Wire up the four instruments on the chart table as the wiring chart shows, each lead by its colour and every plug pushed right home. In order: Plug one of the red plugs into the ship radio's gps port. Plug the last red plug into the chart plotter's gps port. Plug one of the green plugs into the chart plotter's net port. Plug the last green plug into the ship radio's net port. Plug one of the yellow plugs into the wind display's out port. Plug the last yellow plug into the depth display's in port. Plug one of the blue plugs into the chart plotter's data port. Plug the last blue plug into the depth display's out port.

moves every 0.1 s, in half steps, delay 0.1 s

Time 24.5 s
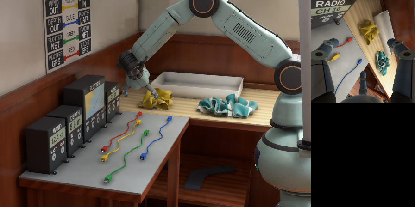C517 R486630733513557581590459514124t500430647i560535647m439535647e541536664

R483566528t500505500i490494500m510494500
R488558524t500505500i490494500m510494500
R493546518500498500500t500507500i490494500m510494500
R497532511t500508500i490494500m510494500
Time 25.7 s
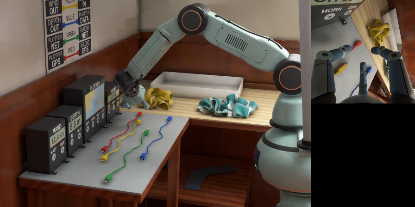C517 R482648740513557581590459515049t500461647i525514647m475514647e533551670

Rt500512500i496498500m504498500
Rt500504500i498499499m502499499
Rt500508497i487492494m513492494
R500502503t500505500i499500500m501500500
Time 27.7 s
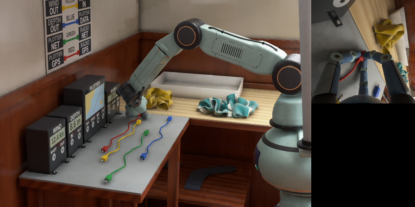C517 R483664757511558581590459516008t500485644i507504642m489509645e531565680

Rm511490493
hold
Rm511489493
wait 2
R500490500t500514493i488493492m518485487
R501478499500498500500t500517490i484490488m522482482
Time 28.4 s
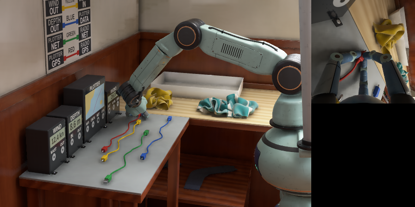C517 R483664757511558581590459516008t500486644i506504642m489509645e531566680

R501468499501490499500t500516491i488493492m519483485
R500464500503480500500t500512494i494497497m514486489
R500466500503472500500i495498497
R499468501503466500500
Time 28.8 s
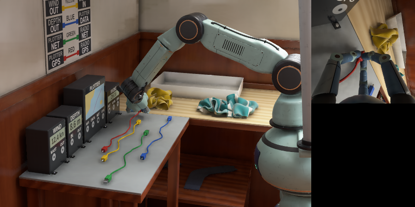C517 R483658757505557582588459523006t500485645i504502640m489508645e533559680

R499472501504464501500m514485488
R497476500504462501500t500514493i494497497m516484488
R494482500503462500500t500513493i496498497m514485488
R494486500504462501500t500514493i494497497m515484488
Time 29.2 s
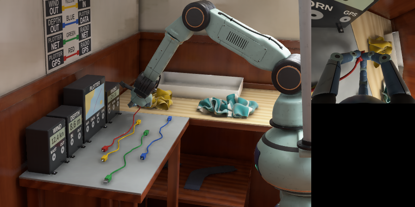C517 R482652757483554582580458544006t500485645i504502640m488508645e539548680

R494490500504462501500t500513493i496498497m514484488
R493494501504462501500t500514492i495497497m515483487
R492496503503462503500t500516491i492496495m518482485
R492498503503462503500t500518489i490495493m520481482
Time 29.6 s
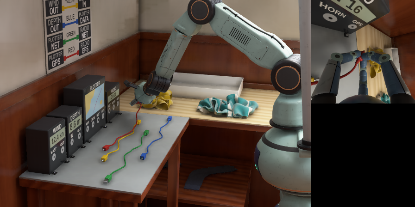C517 R480649757460552576564457563006t500485645i504502640m488507645e544543684

R492498503503462503500t499519488i489494492m521480481
R492500500503462503500i490494493
R490502502504460504500
R489504503504460504500
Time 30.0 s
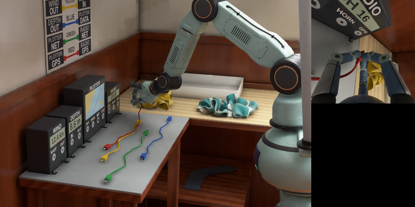C517 R478649757440549563546456578005t500486644i503502640m488507645e548542689

R487506504501462504500
R487508504501462504500t499519489i491495494m521479481
R485508507501460504500
R485510507501462504500
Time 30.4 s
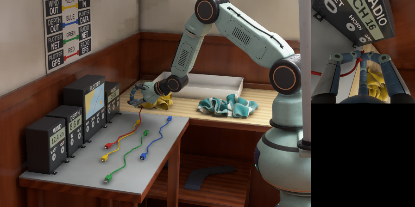C517 R475650756424547545524455586005t500486644i503502640m488507645e551545697

R486508506501468504500t499520488i492496494m521478480
R489508506501474504500
R490504504500482503500t499518490i495498497m519479482
R492502506501490501500t499514493i501501501m514481487
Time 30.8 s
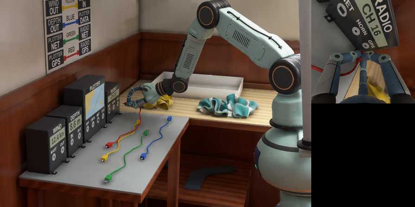C517 R472652757414544526504455589005t500486644i503501640m488507645e554551704

R492500503t499514493
R494502500500498500500t499514492i501501501
Rt499515492
hold
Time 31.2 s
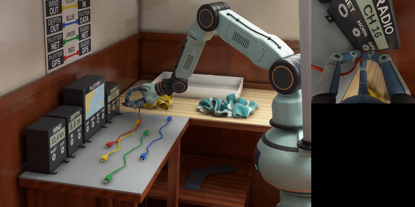C517 R470652757413544522500455589006t500485645i504502641m488507645e554553705

hold
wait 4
R494500503499500499500
R489500506496502499500t499515492i501500501
R487500504496502499500t499515492
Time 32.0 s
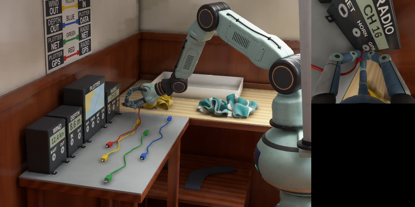C517 R470653758413544522500455589006t500485645i504502641m488507645e554553705

R489500503t499515491
R489500503t499515492
R487500504t499513493i494497495m514486489
R486500503t499509495i500500499m510488492
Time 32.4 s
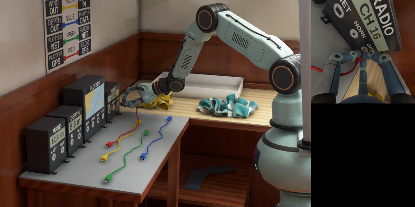C517 R467653759413545522500457590007t500485645i505502642m488507645e553554705

R486500503t499511494i498499497m512486490
R484500504t499514493i496498497m514484488
R482502504t499516491i493496495m517483486
R479500504t499519490i492495495m519482485
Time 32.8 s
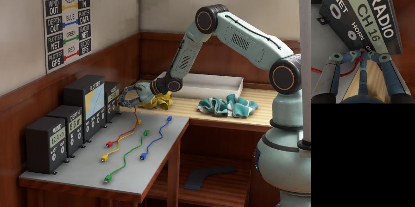C517 R465653759414545522500457590006t500485644i504502640m489507644e552555705

R477500506500500500500t499521488i490494493m522481482
Rt499520488
Rt500519490i487493490m524487483
R490500502
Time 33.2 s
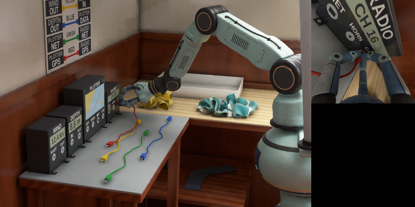C517 R464652760414546522500457590005t500485644i502501639m488506644e552556705

R496500499
R501502499
R504500499m522484483
R504500499
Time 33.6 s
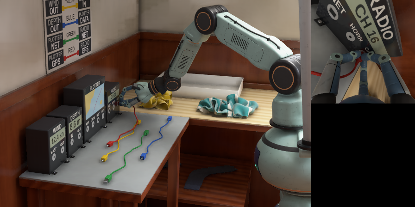C517 R464652760414546522500457590004t500486644i502502640m489508644e552555705

Rt500512494i493495495m516486489
Rt500511495i494496496m514487490
Rt500513493i492494494m517485488
Rt500511494i493495494m514488490
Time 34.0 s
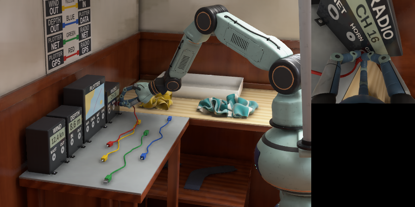C517 R464652760413545522500457590005t500485645i502502640m489509645e552555705

Rt500504498i497498498m505496497
Rt500499500i501501500m499501500
Rt500497500i503502500m497502500
Rt500495500i505503501m496502500
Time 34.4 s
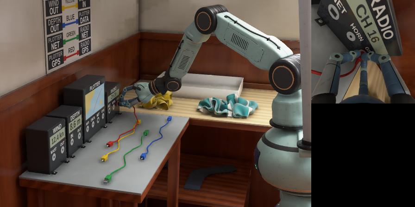C517 R464653759414545522500457590007t500484645i503502640m488510645e552555705

Rt500491500i514508504m491503500
Rt500493501i514508505m492502501
R500502500i513507505
Ri508504503m497501501
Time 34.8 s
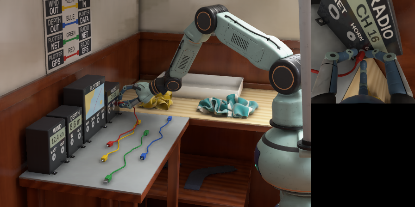C517 R464653759414545522500457590027t500476646i515509644m480512645e552555705

R500500500t500499501i505503502
R500494500m499500501
R504482499i504503502
R510470496500496500500i503502502
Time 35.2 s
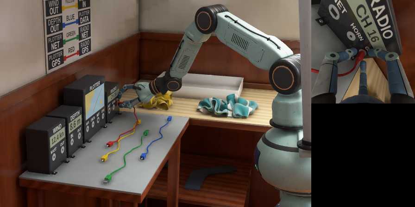C517 R464652759414545522500457590033t500475647i519511645m478513646e552555705

R513470496500486497500t500506498i495497498m506496497
R513474493500476497500t500513495i485491493m515491493
R510478490500468497500t500518492i477487487m522488488
R511482486500464497500t500500501i499499501m500500501
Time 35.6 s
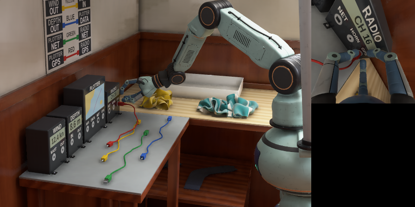C517 R467646758412546511488457589015t500483644i513507643m487507643e555551705

R510490479499464496500t500491504i511506506m490506506
R507494473500462494500
R505494466501462496500
R505496460500464497500
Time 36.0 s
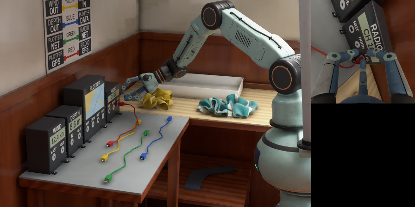C517 R469643752414549487463457582026t500478646i518510646m482510646e558552708

R504498450500462497500
R501498445501462496500
R499500438501462496500
R498502431501462499500
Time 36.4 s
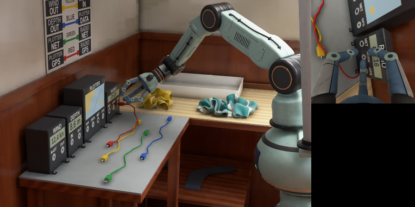C517 R470643740422552465441458569029t500477646i519511647m481511647e557553709

R495504425501464499500
R493504421503464497500
R492506411503462497500
R493508404503462497500
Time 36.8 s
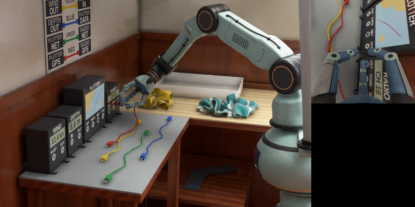C517 R469644723435554446424458549029t500477646i519511647m481511647e553555706

R492512400503464497500
R489512397503466497500
R490516395501466499500
R493518401501466499500
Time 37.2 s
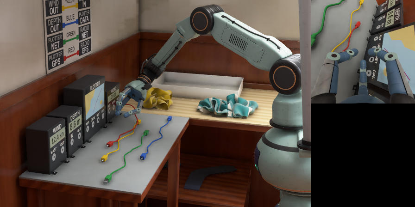C517 R467646701452556433413458527029t500477646i519511647m481511647e547555699

R495520419501472499500
R496516438501478499500
R498514459501488499500
R498510476500496500500
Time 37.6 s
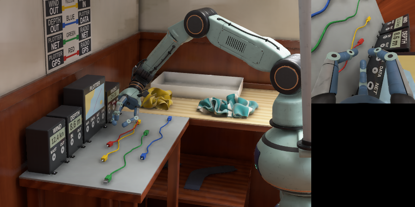C517 R467650684466558426409459509029t500477646i519511647m481511647e541557693

R500506489500498500500
R500502494
hold
hold
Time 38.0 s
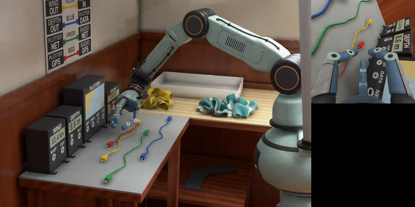C517 R467652682467558425409459508029t500477646i519511647m481511647e540557691

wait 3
R493504487
R487510473
R481518459
R478526454499498499500
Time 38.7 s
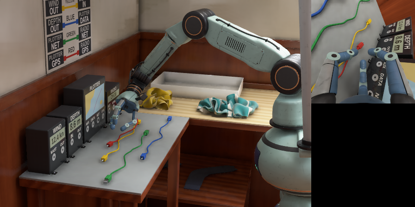C517 R465653679467558425409459508029t500477646i519511647m481511647e539558690

R480532458
R484536465499498501500
R488532475
R494526483
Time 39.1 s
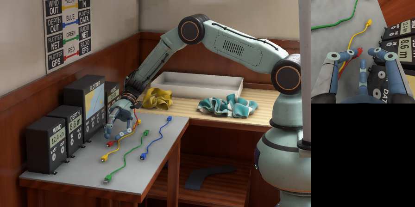C517 R461659670469557424409459507029t500477646i519511647m481511647e535563686

R497516492
R499510496t500505500i495497500m505497500
R500506497t500511500i490494500m510494500
Rt500506501i495497500m505497500
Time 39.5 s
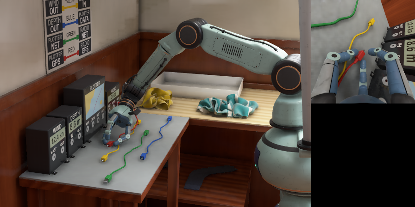C517 R460663668468557424409459507027t500479646i519511647m481511647e534566685

R500504500t500504499i493496497m506496497
Rt500503497i494497496m507495495
R500504500t500504497i493496496m509493495
Rt500505497i494497496m509493495
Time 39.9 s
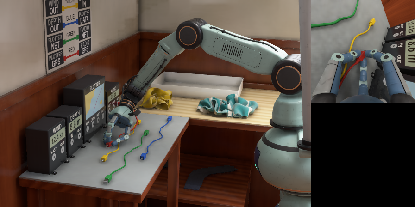C517 R460664667468557424409459507012t500485646i510506645m487509646e533566685

Rt500506497i495497496m509491494
Rt500508496i494497496m510490493
Rt500509496i494496496m512489492
Ri494496496
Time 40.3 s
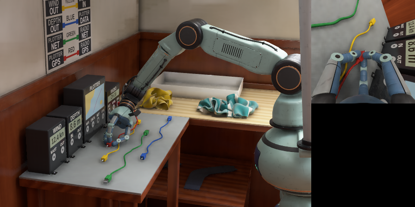C517 R460664667468557424409459507008t500486645i506504642m488509646e533566685

hold
Rm512488492
hold
R499492501
R500480503500502500500
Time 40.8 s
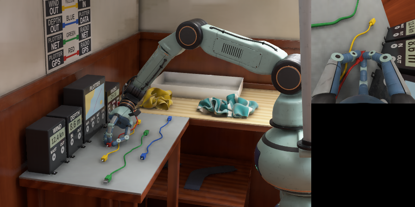C517 R460664667468557424409459507008t500486645i506503642m488508646e533566685

R500468506500510500500t500508496i498499499m509489493
R503462508499518501500t500506497i501501501m507490495
R506458517499528501500
R507462527496534501500
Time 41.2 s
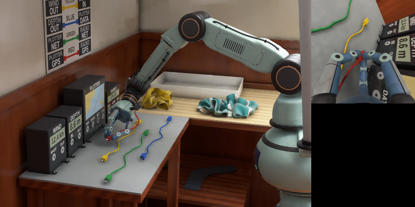C517 R460657669461556427411458516008t500485645i505503641m488508646e536559685

R507468532496536501500
R509474537496536501500t500505498i502502502m504491496
R508478541497536503500t500504498i504503503m503492497
R508482544497536503500i501501501m503493497
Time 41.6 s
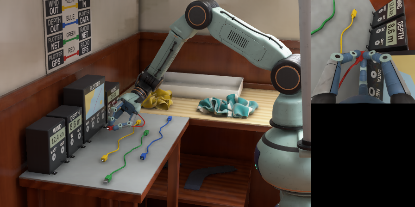C517 R461650677442554439419458541009t500484646i507504643m488508646e541548685

R508486547497536503500
R508492549497538503500
R508496549499538504500
R508498549500536503500i499499499
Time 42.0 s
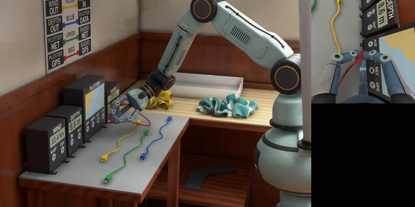C517 R463647687426551456434457562011t500484646i508505643m487507646e546542686

R506500548500536503500m504494497
R505504547499538504500
R502506547499538504500t500505498
R499508547500536503500t500507497i498499499m506492496
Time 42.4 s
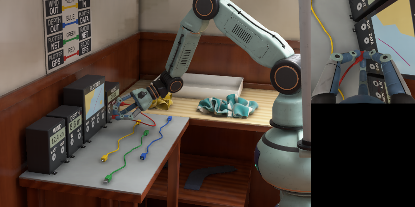C517 R464648699415549478455457578010t500484646i507504643m487507646e548540687

R496510544500536503500i497498498m508491494
R493514541500538506500t500509496i495497498m509490494
R488516535501538504500t500510495i495497497m511489493
R485518530501538504500t500511495i495497497m512489492
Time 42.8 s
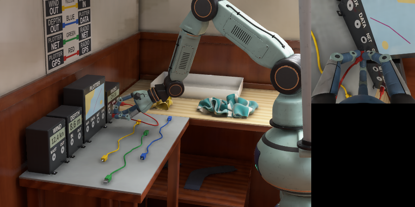C517 R463650709411546501479456587008t500485646i505503642m487507646e547541686

R483514520500530503500
R483512511501524501500
R484506504501516501500
R489504503501508501500
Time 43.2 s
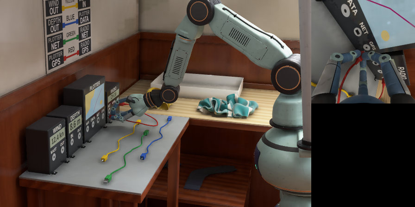C517 R459653713413545520497455589007t500485645i504502641m487507646e542544683

R492502503t500507497i500499500m507491495
R493500501500502500500
hold
Rm506491495
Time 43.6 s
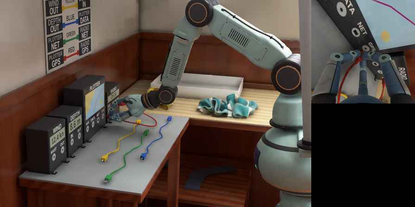C517 R457653714413544522500455589007t500484646i505502642m487507646e541546682

hold
hold
Rt500512494i494497496m512488492
Rt500514492i491495493m515486489
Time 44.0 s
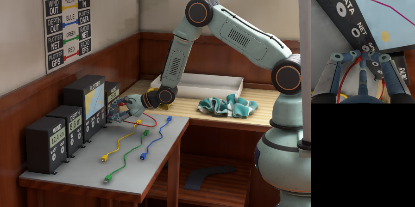C517 R457653714413544522500455589008t500484646i505502642m487507646e541545682

Rt500516492i490494493m517486489
hold
Rm517485488
hold
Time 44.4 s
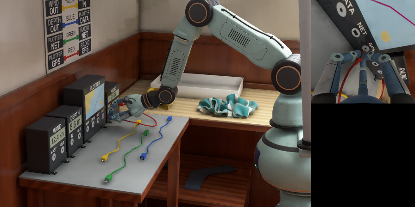C517 R457653714413544522500455589006t500485646i503502641m487507646e541545682

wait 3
R499498501501498501500
R496498501501496501500
R494498503
R493498501501498499500
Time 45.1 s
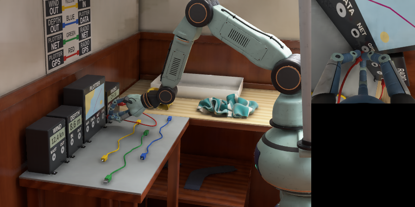C517 R457653714413544521499455589006t500485646i503502641m487507646e541546682

R490500502
R487500502
R487500502
R486498503i493495495
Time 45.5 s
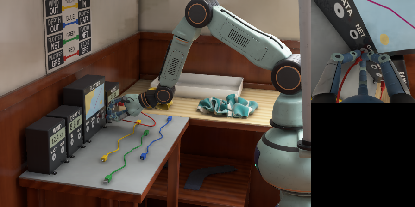C517 R455653715413544521498454589006t500485646i503501641m487507646e541546682

R483498503t500518490i490494493m519483486
R482500502t500520489i488492491m522482483
R480500503t499522487i486491489m525481480
R479500504
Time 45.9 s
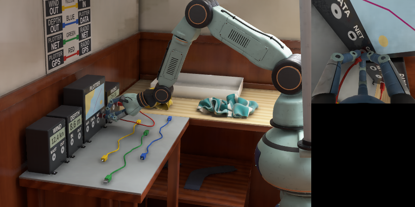C517 R453652715413544521498454589005t500485646i502501640m487506646e540547682

R483500503t499522487
Rt499522487i488492491m525482481
R490502502
R496502499
R500500497
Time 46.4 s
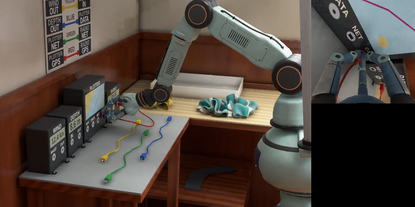C517 R452652715413545521498454589005t500485645i502500640m487506646e540547682

R503500497
R503500497
hold
hold
